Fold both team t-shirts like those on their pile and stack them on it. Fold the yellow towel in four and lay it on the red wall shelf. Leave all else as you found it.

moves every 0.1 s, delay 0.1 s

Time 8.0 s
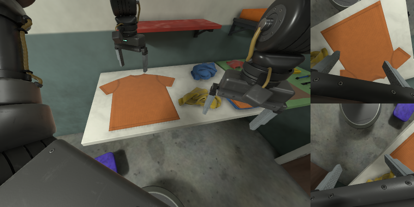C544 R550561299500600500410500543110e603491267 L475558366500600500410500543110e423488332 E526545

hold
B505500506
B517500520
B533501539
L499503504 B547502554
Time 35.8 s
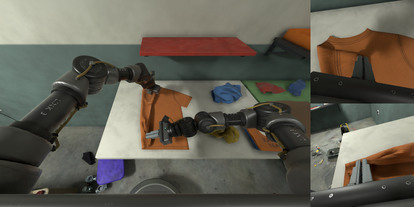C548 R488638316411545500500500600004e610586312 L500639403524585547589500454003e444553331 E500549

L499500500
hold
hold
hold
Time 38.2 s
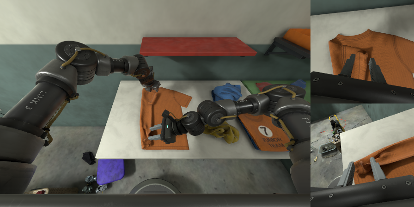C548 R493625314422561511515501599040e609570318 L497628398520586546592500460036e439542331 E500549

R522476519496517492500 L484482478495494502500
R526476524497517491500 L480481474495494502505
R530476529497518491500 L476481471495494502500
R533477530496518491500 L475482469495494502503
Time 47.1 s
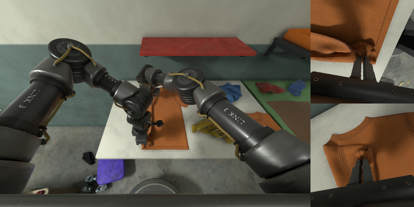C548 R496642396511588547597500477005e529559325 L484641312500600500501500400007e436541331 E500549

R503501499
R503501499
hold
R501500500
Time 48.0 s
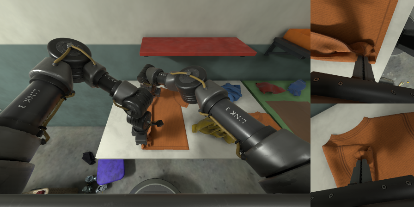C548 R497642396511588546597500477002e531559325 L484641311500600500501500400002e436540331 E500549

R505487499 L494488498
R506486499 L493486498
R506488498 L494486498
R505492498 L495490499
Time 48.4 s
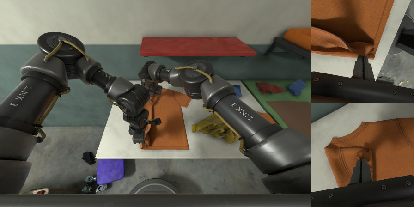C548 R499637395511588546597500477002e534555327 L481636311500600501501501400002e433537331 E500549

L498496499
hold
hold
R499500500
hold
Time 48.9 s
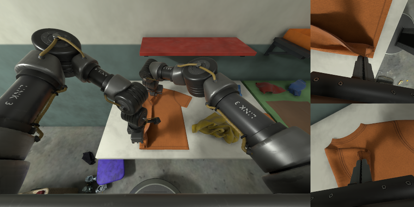C548 R500635395511588546597500477002e536553328 L481634311500600500501500400002e432534331 E500549

hold
R502499500 L497497498
R504498499500501500500 L493494496
R506496499501502500500 L487490494
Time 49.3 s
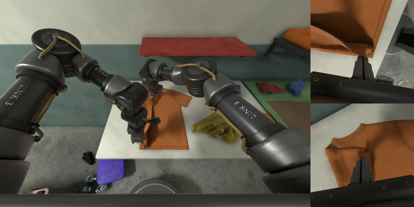C548 R500635395511588546597500477002e536553328 L480634310500600500501500400002e432534331 E500549

R507496498500503500500 L483488493
R509497499500504500500 L479489493
R509498499500504500500 L478493493
R509500499500503500500 L477499494
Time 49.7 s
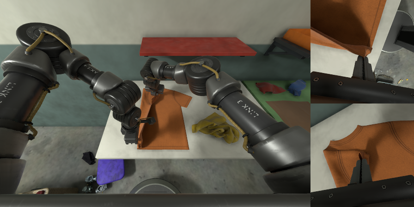C548 R502634395513588546596500473002e538552329 L474630308500600501501501400002e426531330 E500549

R508501498500503500500 L477503494e480500498
R508503497500503500500 L477507494e481503498
R508504496500503499500 L479507495
R509506497500504499500 L488502495
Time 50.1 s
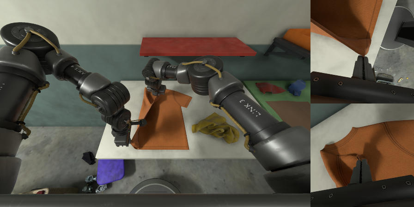C548 R505635394515588546595500469002e541552329 L465631306500600501501501400002e418531329 E500549

R509507497500505500500 L500495497
R508507497500505500500 L511490497
R507506497500504500500 L519489498
R506505498500504500500 L524490499
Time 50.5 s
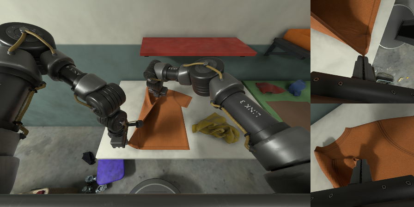C548 R509637393518588544593500464002e542553329 L464630305500600501501501400002e418530328 E500549

R506505498500504500500 L525494500
R505504499500504500500 L525498500
R504504499500503500500 L525500500
R502503499500502500500 L525504500
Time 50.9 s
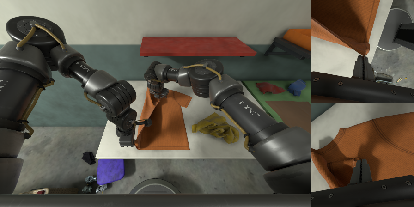C548 R511639392520588543591500459002e542555329 L473627304500600500501500400002e427528329 E500549

R501503499 L524509499
R501503499 L522513499
R501503499 L520514500
R501503500 L517516500
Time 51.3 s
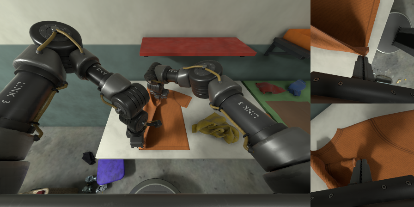C548 R512640392521588543590500457002e542556329 L482630304500600500501500400002e437531330 E500549

L515518500e518514501
R500502500 L511520500500500500500
L509520500
R501501499 L507517500
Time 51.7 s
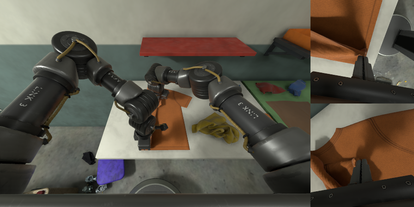C548 R512641392521588543590500457002e542556329 L488636304500600500501500400002e443537331 E500549

L505513500
L503507500
R500500500
hold
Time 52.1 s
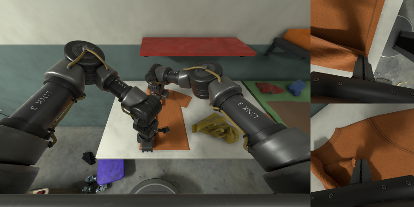C548 R512642392521588543591500457002e543557329 L491643304500600500501500400002e446542331 E500549

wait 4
R499500499
hold
hold
hold
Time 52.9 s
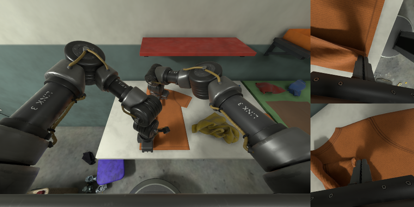C548 R512642391521588543590500457002e542557329 L491643304500600500501500400002e446542331 E500549

R497500501500499500500
R494498502500497500500 L499500499
R490497503500495500500 L498499499
R488495505501494500500 L497499499
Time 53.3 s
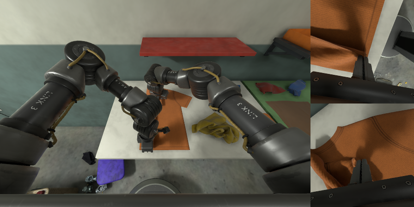C548 R510642392520588543592499460002e542557329 L490643304500600500501500400002e446542331 E500549

R487495505501493500500 L496499498
R487495505500493500500 L496499498
R489496503500494500500 L497499498
R493499501500497500514 L499499500500500500514
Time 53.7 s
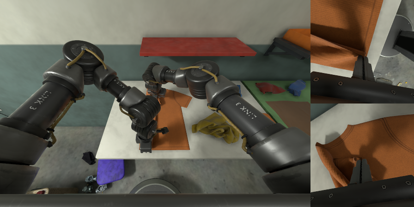C548 R505640394516588545595499468002e539556329 L489642304500600500501500400002e445542331 E500549

R510504496500506500505 L503500502500500500505
R525509492500514500509 L508501503500500500508
R524508493500512501500 L508502503
R512504496500506500500 L504501501
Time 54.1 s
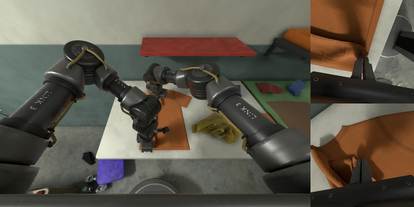C548 R510642392520588544591499459002e540557329 L491643304500600500501500400005e446542331 E500549

hold
hold
R499500500500500500500
R500500500500500500508 L501500500500500500507
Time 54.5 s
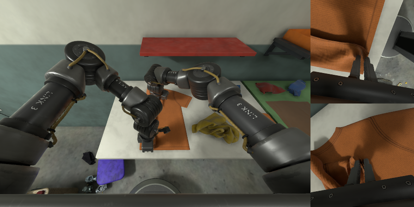C548 R512642392521588543590499457011e542557329 L491643304500600500501500400010e447542331 E500549

hold
R500500500500500500503 L501500500500500500503
hold
R499499500500500500485 L499499500500500500486
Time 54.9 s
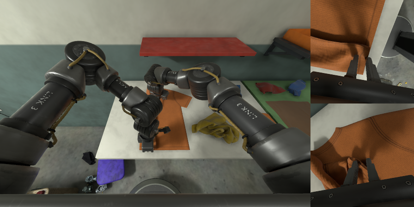C548 R511642392521588543590499457022e541557329 L491643304500600500501500400020e446542331 E500549

R496497501500499500500
R492494502500498500490 L500498499500500500490
R488488503500496500500 L499495498
R486482504500494500517 L497491497500500500517
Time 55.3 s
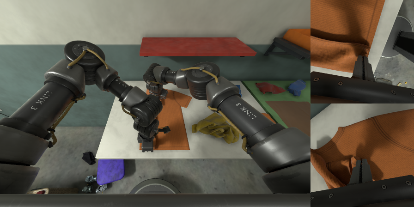C548 R510641392520588543591499458003e540557329 L491642304500600500501500400002e446542331 E500549

R487478504500492500500 L495486497
R490477504500492500509 L494481498500499500505
R498477502501494500500e507480503 L492477500500497498500
R507478500 L489474502501494496500
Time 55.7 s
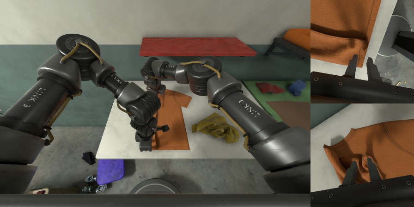C548 R505632394516588545595499468026e539552329 L489636304500600500502500400024e445537331 E500549

R526479497502501500500 L480470504501491493500
R543481496502503500500 L473467507501489492500
R555484493502504499500 L468468509501489492500e438473490
R556487490501504499504e553481502 L468470509501491493503
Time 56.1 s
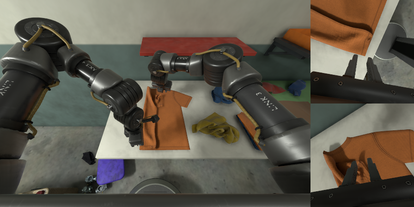C548 R516624393517586548594500467026e551544331 L481624306509600503514501401024e430528329 E500549

R557489488501504500500e553480499 L469472509501492494500
R555490489501503500500 L471475509500492495500
R545491491 L477480508500494496500
R532494493500502499497e527490495 L483486505500496497500
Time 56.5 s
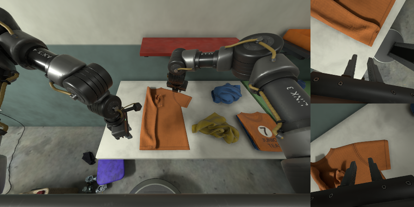C548 R538620389519585548593500463030e571537331 L469614309517598505525501403027e407520323 E500549

R517497496e511492497 L491492503
hold
hold
hold
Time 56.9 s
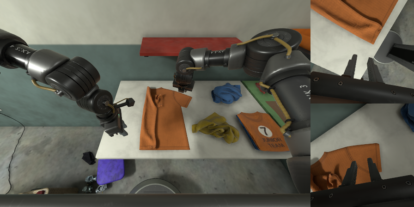C548 R544619387520585548592500462027e579534330 L466611310519598506527500404027e398518319 E500549

hold
hold
hold
R503501500 L502500512501497498503
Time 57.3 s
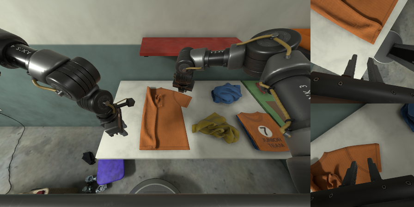C548 R544619387520585548592500462027e578534330 L466611310519598506527500404027e398518319 E500549

R506502501500501500500 L505501525502493497496
R509505502500502500500 L508504541503489495500
R510506502500502500500 L511506550504487494493
R512507503500502500500 L513507557505485492500e494517503
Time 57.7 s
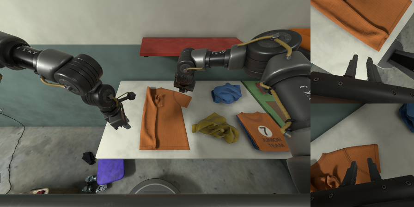C548 R545620387521585548592500461027e579535330 L467611318522597509535501406023e396521319 E500549

R512505503500502500500 L513506558506485492496
R513505502500503500500 L514507558506484492500
R512505502500503500500 L515506557506484492497
R512505502500503500500 L515507555506483491500
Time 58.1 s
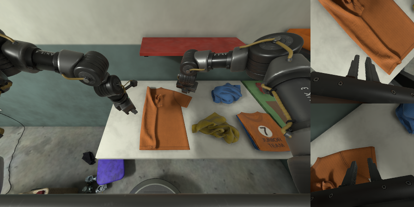C548 R551622388523585547590500457027e582536329 L473615343529593522555502417013e396528321 E500549

R511505502500503500500 L514506553507483491496
R511505502500503500500 L514507550507483491500e512517508
R509506502500503500500 L515507548507483492500
R509507502 L515508546506485493500
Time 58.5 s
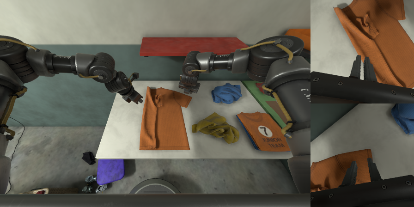C548 R555624389524585546589500454027e584538329 L478617361533588534571501429009e399536324 E500549

R508507501499501501500 L517508546506488495500
R507507502 L519510546506489496500
R507506502499501501500 L523511546506489497503
R507506501498501501500 L524511545506489497503
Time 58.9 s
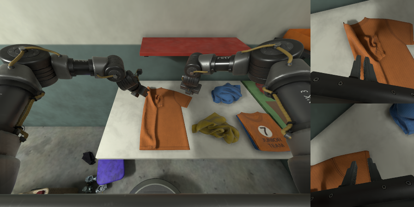C548 R558627390525586545588500452027e586540329 L485621382531582547583500445009e407542328 E500549

R507505501 L525511545507488497490
R506506501498501501500 L522514543508487496500
R505506500 L520516541508486496500
R503503500499501501500 L513519531506489497500
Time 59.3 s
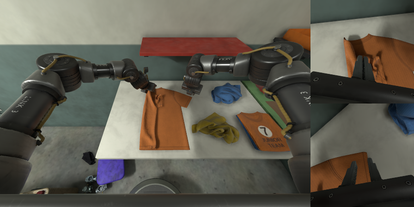C548 R561630391524587542587500451027e587541329 L494627399526577559591501459000e422550331 E500549

R501501500499501500500 L508520521504493498500
L504522514e514517499
L502523511e514515499
R500499500 L495518510
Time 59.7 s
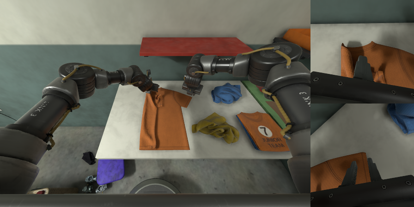C548 R561630391524588541587499450027e587542329 L496635407522574564594500467000e431558332 E500549

L490510509
L484502507
L481500504
L480498504
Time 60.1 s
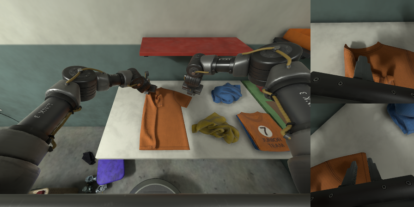C548 R561630391524588541587499450027e587542329 L492638411522573564594500467000e432561331 E500549

L480499504
L482500503
L482503502
L483504502
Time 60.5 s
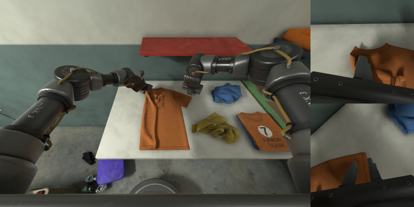C548 R561630391524588541587499450027e587542329 L485638412522573564594500467000e426561331 E500549

L483504502
L485499500
L489492497
L492481494
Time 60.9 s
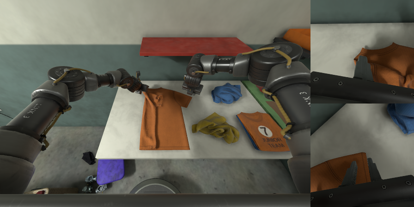C548 R561630391524588541587499450027e587542329 L479639412523573564594500467000e421561330 E500549

L495475491
L496476492
L498483493500500500500
L499491497
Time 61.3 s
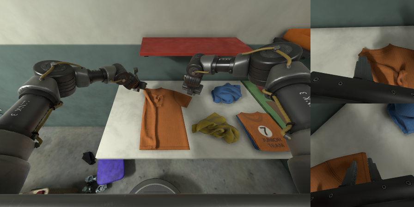C548 R561630391524588541587499450027e587542329 L477631409523573564594500467000e415555330 E500549

hold
hold
hold
L509498497499500500514
L519497494
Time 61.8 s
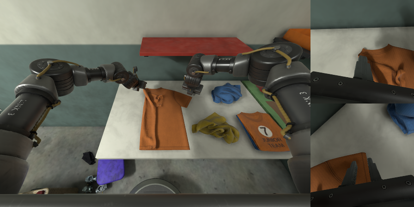C548 R561630391524588541587499450027e587542329 L477629409523573564594500467000e414554330 E500549

L532495490498500501500
L538495487498500501517
L544495485497500501500e537492505
L544497484496500501505e539493504
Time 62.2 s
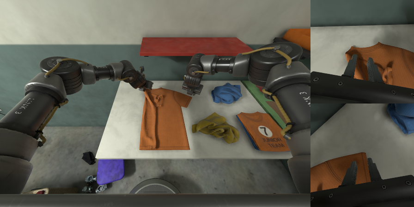C548 R561630391524588541587499450027e587542329 L489627405522575562594500467027e422553331 E500549

L542499485496500502500e540498502
L538504486495500502500e537503501
L531513487495500502500e536507498
L525519489495500502500
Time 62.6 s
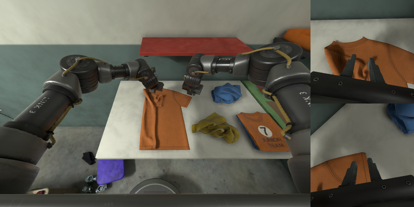C548 R561630391524588541587499450027e587542329 L504628399521579558594500467032e437552332 E500549

L515520493
L508517498
L501515502
L499514503
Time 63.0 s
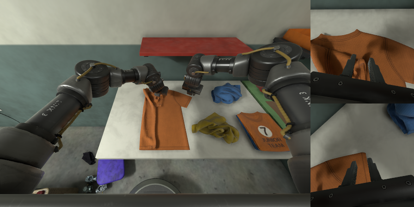C548 R561630391524588541587499450027e587542329 L510635397519581555594500467032e446556331 E500549

L499512503
L501508502
L501504501
hold
